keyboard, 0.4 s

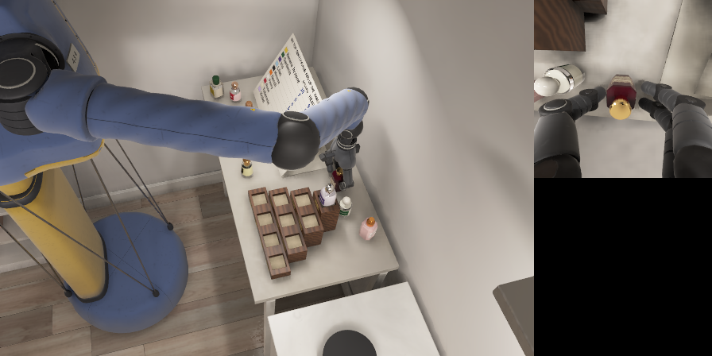R 254 1395 938, 0 100 -1, -29 1 96, 57, tips 0 -40 177, 15 39 178, -15 39 178. Base. Camera 1456, 1 83 55, 100 -1 0

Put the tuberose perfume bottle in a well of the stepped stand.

> s3 x15 thumb 0 10 0 index 0 -8 0 middle 0 -8 0
